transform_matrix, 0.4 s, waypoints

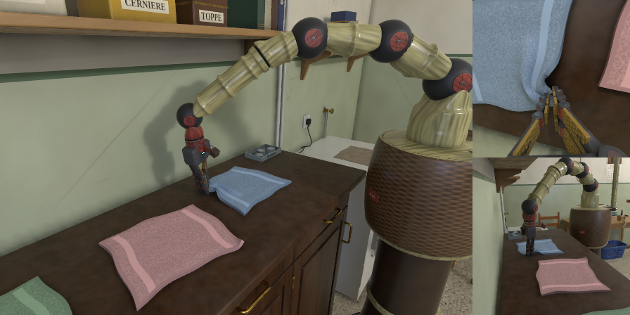R 776 -111 24, -12 -16 -98, 60 77 -20, 6. Camera 735 820 493, -7 -93 -36, -100 8 -1
matrix: -0.790 0.602 -0.116 0.776 0.613 0.773 -0.163 -0.111 -0.009 -0.200 -0.980 0.024; gripper: 0.006

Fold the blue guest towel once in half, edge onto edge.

matrix: -0.799 0.600 -0.036 0.776 0.601 0.797 -0.055 -0.112 -0.005 -0.065 -0.998 0.041; gripper: 0.000
